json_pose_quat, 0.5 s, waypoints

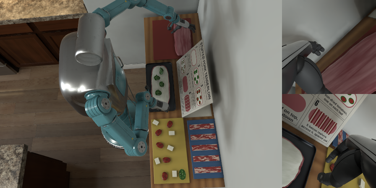R 344 -158 940, 0 1 -100, 94 -34 0, 17, tips 15 24 124, 15 70 126, 7 44 74. L 578 408 931, 0 0 -100, -99 10 0, 96, tips 15 32 111, 21 -125 112, 4 -125 113. Base. Camera 288 -636 2367, -4 39 -92, 99 -11 -9
{"right": {"position": [0.344, -0.158, 0.940], "rotation": [0.002, -0.818, -0.575, -0.002], "gripper": 0.017, "thumb": [0.015, 0.024, 0.124], "index": [0.015, 0.070, 0.126], "middle": [0.007, 0.044, 0.074]}, "left": {"position": [0.578, 0.408, 0.931], "rotation": [0.001, 0.671, -0.742, 0.000], "gripper": 0.096, "thumb": [0.015, 0.032, 0.111], "index": [0.021, -0.125, 0.112], "middle": [0.004, -0.125, 0.113]}, "base": [0.000, 0.000, 0.000]}

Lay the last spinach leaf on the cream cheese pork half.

{"right": {"position": [0.365, -0.365, 0.939], "rotation": [0.000, -0.921, -0.389, 0.000], "index": [0.015, 0.069, 0.125], "middle": [0.007, 0.043, 0.073]}, "left": {"thumb": [0.014, 0.032, 0.110]}}
